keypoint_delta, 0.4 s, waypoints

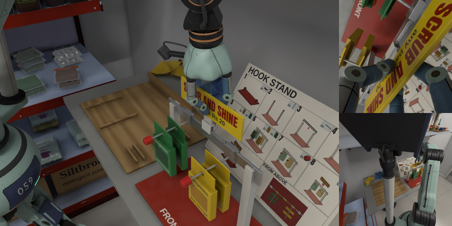R 68 359 527, 7 99 7, 84 -10 54, 6, tips 0 -8 147, 10 8 149, -9 8 148. Base. Camera 672, -2 58 82, 100 4 0

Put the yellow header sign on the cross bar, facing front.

R501508501504499501494500494t500510495i497494498m503493497 B499500500
